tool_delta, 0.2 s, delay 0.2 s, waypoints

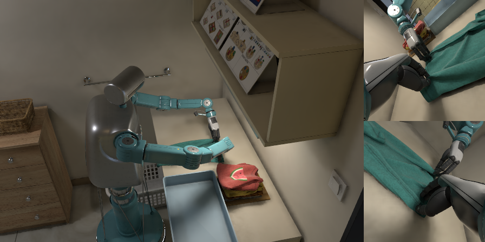R 175 1359 1451, -1 100 3, -7 -3 100, 26, tips 15 26 124, 21 67 126, 4 67 125. L 161 1333 1596, 5 99 -13, -37 14 92, 0, tips 16 -42 123, 21 -57 125, 4 -56 124. Base. Camera 1378, -2 60 80, 100 3 0

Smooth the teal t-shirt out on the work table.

R500500500499499500484t502513497i499490497m500496498 L500500500500500499500t500490496i499510496m500503499
